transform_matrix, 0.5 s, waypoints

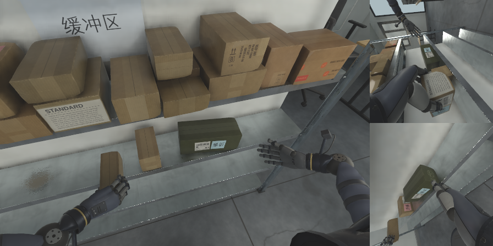R 404 -420 943, 22 97 -9, 74 -22 -64, 29, tips 56 104 74, 27 144 97, 5 153 102, -17 145 97, -40 123 85. L 445 148 926, 85 -4 -53, 5 100 0, 61, tips 15 -5 125, 21 -81 126, 4 -81 125, -12 -81 122, -28 -78 109. Head -16 48. Camera 126 -21 1549, 64 -18 -74, -28 -96 0
right matrix: 0.639 0.737 0.218 0.404 -0.074 -0.223 0.972 -0.420 0.765 -0.638 -0.088 0.943; gripper: 0.029; thumb: 0.056 0.104 0.074; index: 0.027 0.144 0.097; middle: 0.005 0.153 0.102; ring: -0.017 0.145 0.097; little: -0.040 0.123 0.085
left matrix: -0.530 0.053 0.846 0.445 0.031 0.999 -0.043 0.148 -0.847 0.004 -0.531 0.926; gripper: 0.061; thumb: 0.015 -0.005 0.125; index: 0.021 -0.081 0.126; middle: 0.004 -0.081 0.125; ring: -0.012 -0.081 0.122; little: -0.028 -0.078 0.109
head: -0.279 0.838

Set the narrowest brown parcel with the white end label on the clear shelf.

right matrix: 0.639 0.737 0.218 0.404 -0.075 -0.222 0.972 -0.420 0.765 -0.638 -0.087 0.942
left matrix: -0.531 0.007 0.847 0.546 0.005 1.000 -0.005 0.154 -0.847 0.002 -0.531 0.866; gripper: 0.046; thumb: 0.014 -0.043 0.119; index: 0.020 -0.056 0.120; middle: 0.005 -0.067 0.122; ring: -0.013 -0.074 0.121; little: -0.028 -0.079 0.109
